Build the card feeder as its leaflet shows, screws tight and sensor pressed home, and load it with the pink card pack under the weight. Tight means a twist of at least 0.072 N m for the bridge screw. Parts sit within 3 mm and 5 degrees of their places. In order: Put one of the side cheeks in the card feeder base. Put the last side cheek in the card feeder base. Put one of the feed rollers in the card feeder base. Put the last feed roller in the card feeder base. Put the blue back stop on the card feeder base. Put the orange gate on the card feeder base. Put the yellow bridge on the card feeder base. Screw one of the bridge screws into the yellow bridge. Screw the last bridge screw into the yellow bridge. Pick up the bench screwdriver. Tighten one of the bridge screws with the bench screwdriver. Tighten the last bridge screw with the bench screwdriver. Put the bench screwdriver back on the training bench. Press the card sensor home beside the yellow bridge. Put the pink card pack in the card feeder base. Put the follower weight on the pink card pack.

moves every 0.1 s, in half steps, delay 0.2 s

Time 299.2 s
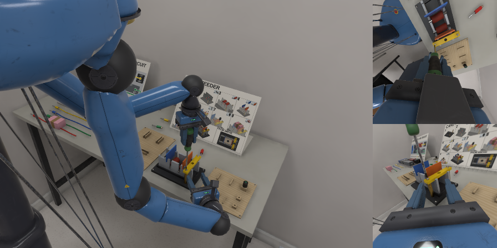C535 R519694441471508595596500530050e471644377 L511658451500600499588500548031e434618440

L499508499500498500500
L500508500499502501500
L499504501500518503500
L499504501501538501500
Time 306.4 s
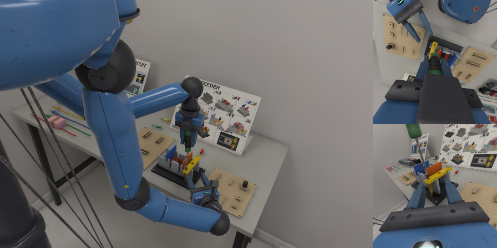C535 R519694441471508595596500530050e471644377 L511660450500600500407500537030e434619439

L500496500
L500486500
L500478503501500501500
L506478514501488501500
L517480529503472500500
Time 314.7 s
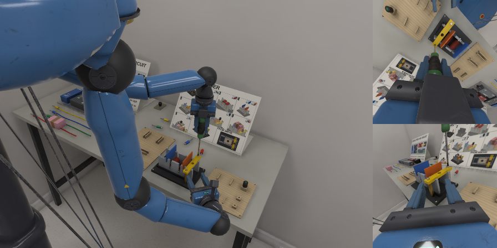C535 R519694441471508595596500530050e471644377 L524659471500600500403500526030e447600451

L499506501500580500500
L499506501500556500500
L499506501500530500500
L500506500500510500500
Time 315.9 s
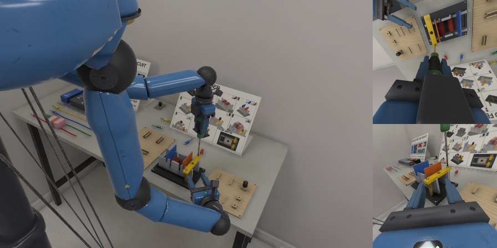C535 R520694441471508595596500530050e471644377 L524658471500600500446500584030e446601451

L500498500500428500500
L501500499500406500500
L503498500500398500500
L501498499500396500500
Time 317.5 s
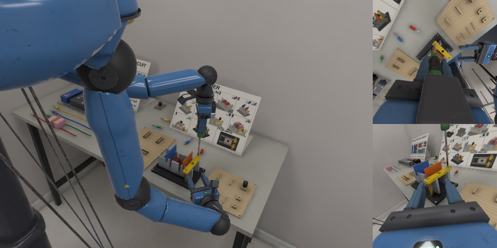C535 R519694441471508595596500530050e471644377 L524658472500600500524500403030e447600451

L499500501499396499500
L499498501499396499500
L497498500500396500500
L499500499500396500500
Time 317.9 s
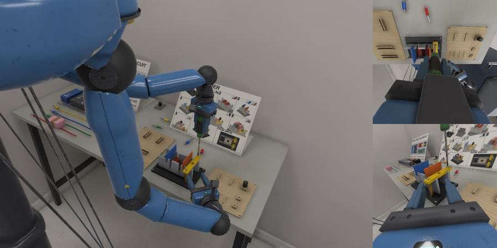C535 R519694441471508595596500530050e471644377 L524658473500600499586500449030e447600451

L499500499500396500500
L499498499500398500500
L499498499500416500500
L499500499500440500500
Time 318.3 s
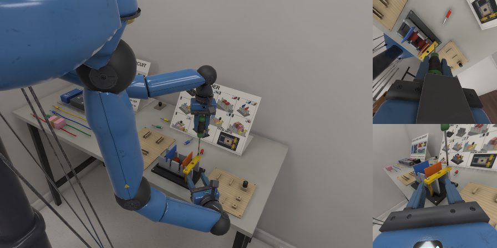C535 R519694441471508595596500530050e471644377 L524658472500600500597500525030e447600451

L499504499500470500500
L499506499500490500500
L500506500
L499506501500504500500
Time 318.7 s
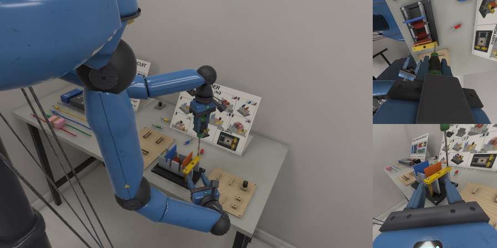C535 R519694441471508595596500530050e471644377 L523658472500600500581500559030e446601451

L499506501500522500500
L500506500500546500500
L500506500500574500500
L501506501500596500500
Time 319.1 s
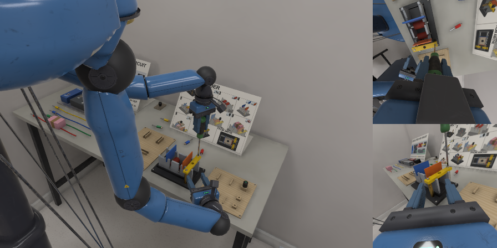C535 R519694441471508595596500530050e471644377 L523659472501600499587500550030e447600451

L501506501500604500500
L500506500500606500500
L500506500500606500500
L500504500500606500500
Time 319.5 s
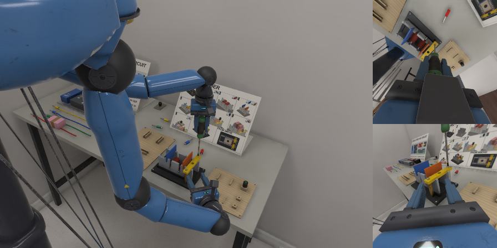C535 R519694441471508595596500530050e472644377 L524659472500600499598500482030e447600451

L500504500500606500500
L501504499500606500500
L501504499500606500500
L501504499500608500500
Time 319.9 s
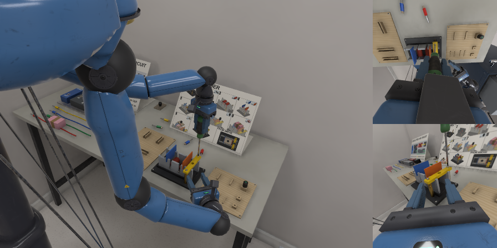C535 R519694441471508595596500530050e471644377 L524659472500600499556499417030e447600451

L499504499500608500500
L499506499500606500500
L499506499500606500500
L499506499500608500500
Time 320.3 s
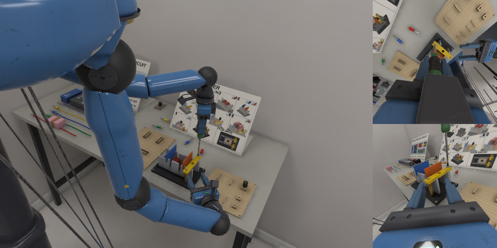C535 R519694441471508595596500530050e471644377 L524659472500600500479500402030e447599451

L499506499500606500500
L499506499500606500500
L499506499500606500500
L499506499500608500500
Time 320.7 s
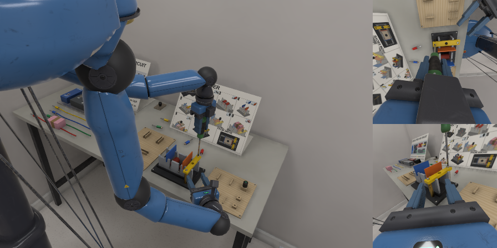C535 R519694441471508595596500530050e471644377 L524659471500600500416500446030e447600451

L497506500500608500500
L497506500500606500500
L497504500500606500500
L497504500500602500500
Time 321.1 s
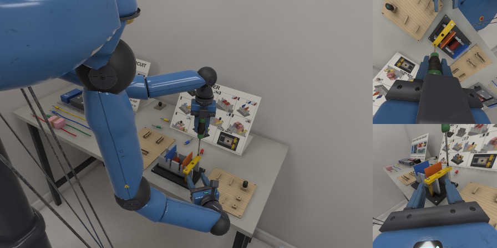C535 R519694441471508595596500530050e471644377 L524659471500600500403500523030e447600451

L497504500500584500500
L500504500500560500500
L500504500500534500500
hold
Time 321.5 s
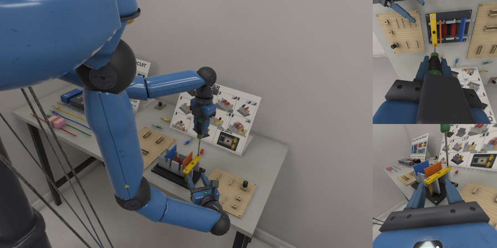C535 R519694441471508595596500530050e471644377 L524659471500600500438500579030e446601451

hold
L500500500
L500496500
L500492500
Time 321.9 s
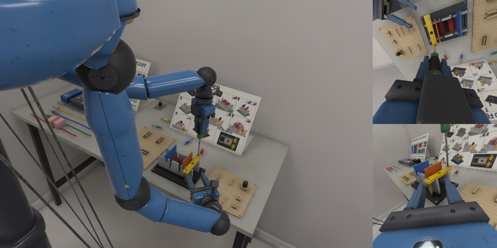C535 R519694441471508595596500530050e471644377 L524659471500600500446500584030e446601451

L499492499500498500500
L499496499500478500500
L499498499500454500500
L500498500500428500500
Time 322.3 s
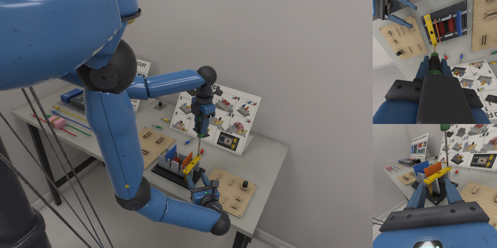C535 R520694441471508595596500530050e471644377 L524658471500600500444500583030e446601451

L503500500500408500500
L503500500500398500500
L501498499500396500500
L500498500500396500500
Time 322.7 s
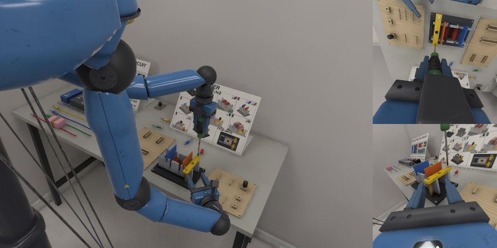C535 R519694441471508595596500530050e471644376 L524658471500600500407500537030e447601451

L500498500500396500500
L500498500500394500500
L500498500500394500500
L500500500500396500500
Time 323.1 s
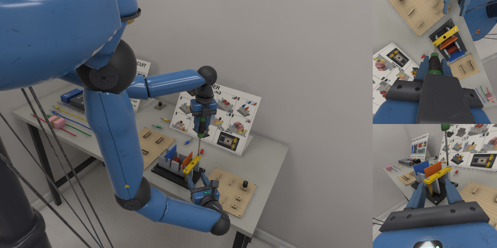C535 R519694441471508595596500530050e471644377 L524658471500600500408500460030e447600451

L500500500500396500500
L500498503500396500500
L500498503500396500500
L499500501500396500500
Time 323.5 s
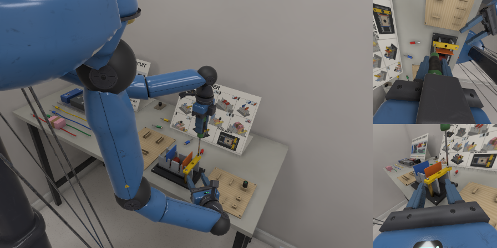C535 R519694441471508595596500530050e471644377 L525658472500600500465500406030e447600451

L499498501500396500500
L499498501500396500500
L499498501500396500500
L499498501500396500500
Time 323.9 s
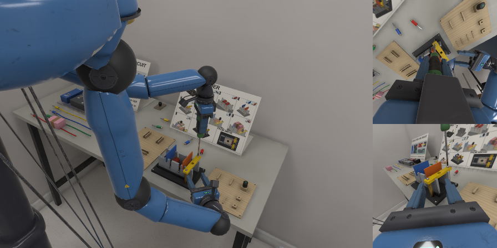C535 R519694441471508595596500530050e471644377 L524658472499600500542500409030e447600451

L497498500499394499500
L499500499499394499500
L499500499500396500500
L497498500500396500500
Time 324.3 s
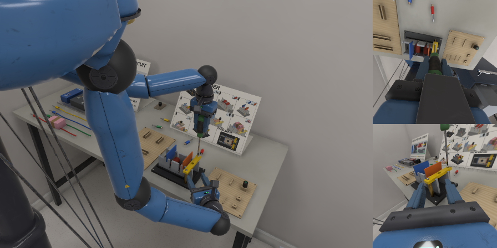C535 R519694441471508595596500530050e471644377 L524658472500600499595500467030e447600451

L497500500500400500500
L499500499500418500500
L499498499500440500500
L500502500500468500500
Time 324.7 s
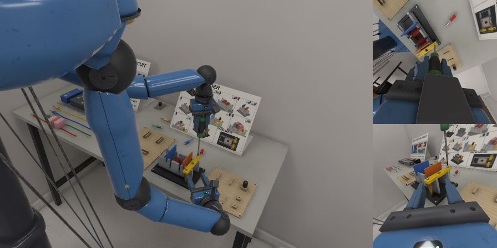C535 R519694441471508595596500530050e471644377 L523658472500600499591500542030e446601451

L500506500
L500506500
L500506500500504500500
L500506500500522500500
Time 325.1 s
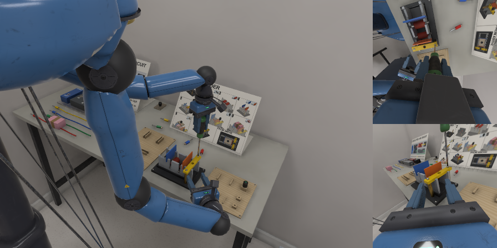C535 R519694441471508595596500530050e471644377 L523659472501600499581500559030e446601451

L500504500500546500500
L500506500500572500500
L500506500500594500500
L500504500500604500500
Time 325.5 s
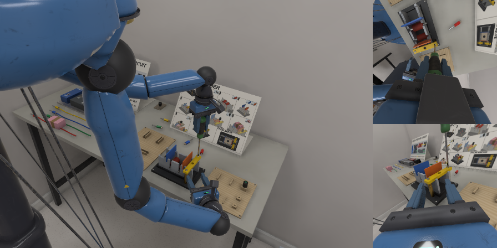C535 R519694441471508595596500530050e471644377 L523659472500600499592500538030e447600451

L500504500500606500500
L501504499500606500500
L501504499500606500500
L501504499500606500500
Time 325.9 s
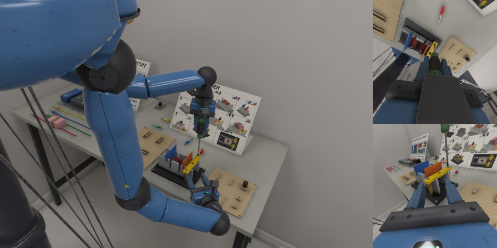C535 R519694441471508595596500530050e472644377 L524659472500600499593500463030e447600451

L501504499500606500500
L501504499500606500500
L501504499500608500500
L499504499500606500500
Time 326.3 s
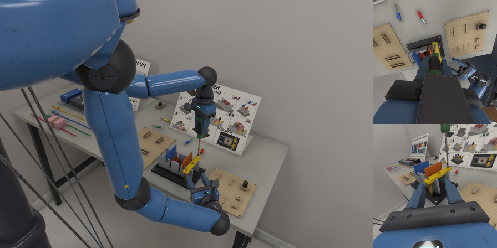C535 R519694441471508595596500530050e471644377 L524659472499600500538500408030e447599451

L499504499501606499500
L499504499500606500500
L500504500500606500500
L499504499500608500500
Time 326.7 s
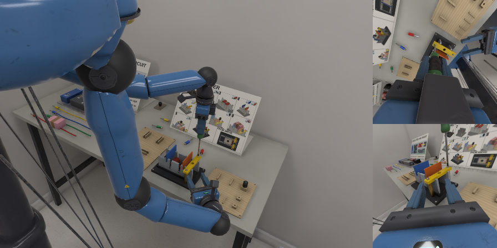C535 R519694441471508595596500530050e471644377 L524659472500600500461500408030e447600451

L499504499500608500500
L499504499500606500500
L499506499500606500500
L499506499500606500500
